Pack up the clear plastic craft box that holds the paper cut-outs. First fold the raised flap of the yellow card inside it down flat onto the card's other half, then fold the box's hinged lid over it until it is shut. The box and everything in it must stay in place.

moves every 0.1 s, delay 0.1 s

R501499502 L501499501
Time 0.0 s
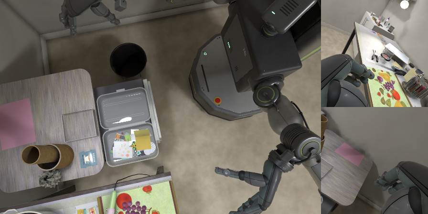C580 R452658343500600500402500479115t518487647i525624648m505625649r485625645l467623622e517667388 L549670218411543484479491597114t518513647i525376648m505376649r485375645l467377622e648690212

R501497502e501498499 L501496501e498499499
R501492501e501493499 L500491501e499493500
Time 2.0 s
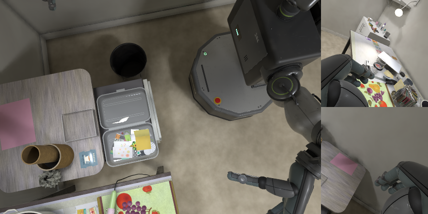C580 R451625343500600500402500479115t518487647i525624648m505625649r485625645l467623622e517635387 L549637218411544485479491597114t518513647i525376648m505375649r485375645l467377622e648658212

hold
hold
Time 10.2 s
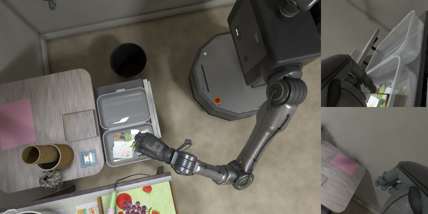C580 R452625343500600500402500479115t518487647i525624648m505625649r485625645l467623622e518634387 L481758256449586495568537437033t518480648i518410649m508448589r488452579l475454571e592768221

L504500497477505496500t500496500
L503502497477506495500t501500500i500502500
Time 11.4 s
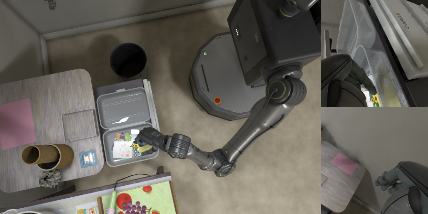C580 R452625343500600500402500479115t518487647i525624648m505625649r485625645l467623622e518634387 L482762253452575454554484418025t518475648i518414649m508448589r488452579l474454571e574772234

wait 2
L500495501497501501500
L499489502494503503500
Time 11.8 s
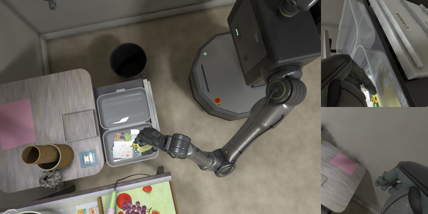C580 R452625343500600500402500479115t518487647i525624648m505625649r485625645l467623622e518634387 L482762253453575454554484418025t518475648i518414649m508448589r488452579l474454571e574772234

L498481504492505505500
L496475508492506507500
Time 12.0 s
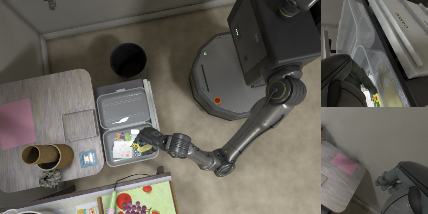C580 R452625343500600500402500479115t518487647i525624648m505625649r485625645l467623622e518634387 L482761253451573452554482417026t518475648i518414649m508448589r488452579l474454571e573772235

L493470517493509510500
L489468527494511512500t500498500i500502500
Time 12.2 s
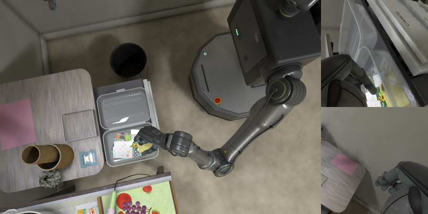C580 R452625343500600500402500479115t518487647i525624648m505625649r485625645l467623622e518634387 L481757254447569451551480417026t518475648i518414649m508448589r488452579l474454571e572771235

L485468539496514514500t500496499i500503499
L482471547498515514500t500487498i501512498m500500497r500500498l501500498
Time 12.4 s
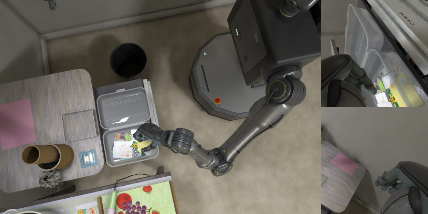C580 R452625343500600500402500479115t518487647i525624648m505625649r485625645l467623622e518634387 L479751257440563452548480414025t518474648i518414649m508448589r488452579l474454571e569771236

L480476552499516513500t500499500i500501500m499500500r500501500l501500500
L479481555500517512500t500493499i500507499m500500499r500500499l500500499
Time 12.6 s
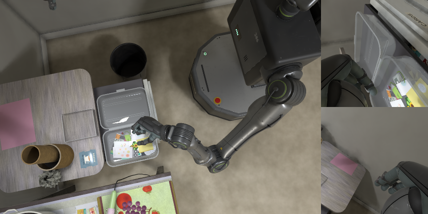C580 R452625343500600500402500479115t518487647i525624648m505625649r485625645l467623622e518634387 L476746265431557456542482411018t518469647i519419648m508448588r488452578l475454570e565772240

L479487558500517510500t500505501i499496501m500500502r500500501l500500501
L478492560500517509500l500500501
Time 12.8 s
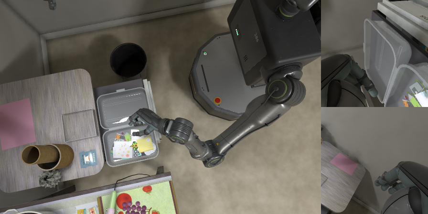C580 R452625343500600500402500479115t518487647i525624648m505625649r485625645l467623622e518634387 L472743274423552463534485407015t518468647i519420649m507448587r488452578l475454570e561774246

L478497560498517507500
L477503560496516505500
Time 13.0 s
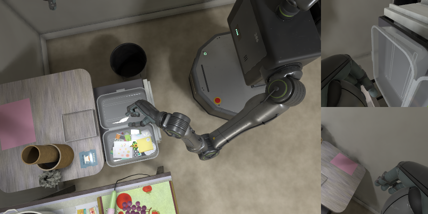C580 R452625343500600500402500479115t518487647i525624648m505625649r485625645l467623622e518634387 L468741285417548471525486404018t518469648i518418649m507449588r488452578l475454570e556777255

L478508559493516503500
L479514557490515500500
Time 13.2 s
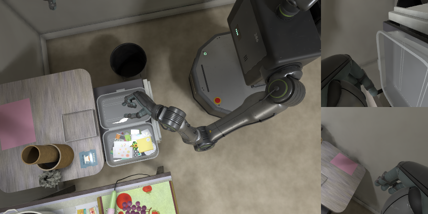C580 R452625343500600500402500479115t518487647i525624648m505625649r485625645l467623622e518634387 L463741295413544478517485403020t518471648i518417649m507448589r488452579l475454571e552779265

L483519551487514497500
L487523542485512495500
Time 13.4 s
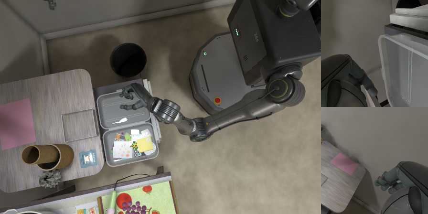C580 R452625343500600500402500479115t518487647i525624648m505625649r485625645l467623622e518634387 L460743305411543484508480402020t518471648i518417649m507448589r488452579l475454571e549781276

L492524531485510494500
L496522520486507494500
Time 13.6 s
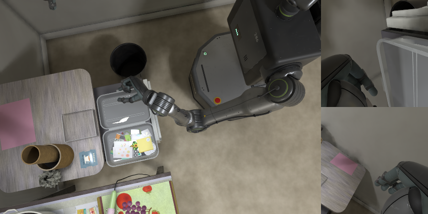C580 R452625343500600500402500479115t518487647i525624648m505625649r485625645l467623622e518634387 L457747313411544487500472404020t518471648i518417649m507448589r488452579l475454571e546781287

L499515511490504496500
hold
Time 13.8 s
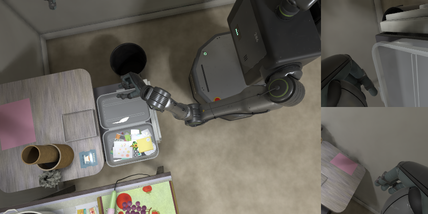C580 R452625343500600500402500479115t518487647i525624648m505625649r485625645l467623622e518634387 L456752317412545487495464407020t518471648i518417649m507448589r488452579l475454571e545781293

L501502502498501499500
hold
